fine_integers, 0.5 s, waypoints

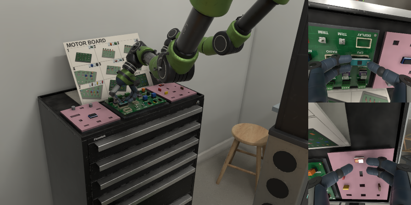R 656 -253 44, 1 6 -100, -13 -99 -6, 27, tips 0 -23 130, 12 22 130, -12 21 131. L 594 72 41, 1 11 -99, 13 99 11, 32, tips 0 25 129, 12 -24 131, -12 -24 131. Base. Camera -286 844 593, 61 -67 -43, -73 -68 3
65634,-25315,4410,-30708,1990,-89,2703,0,-2264,12959,1151,2176,13042,-1152,2122,13106,59389,7214,4090,2030,31256,1786,3242,0,2511,12909,1152,-2440,13083,-1151,-2442,13071,0,0,0

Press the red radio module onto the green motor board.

65593,-25286,2665,-30710,1992,-87,2703,0,-2226,12978,1151,2166,13049,-1151,2066,13052,59418,7166,3585,2185,31365,1862,1752,0,1811,12610,1151,-1898,12889,-1151,-1901,12876,19,0,0
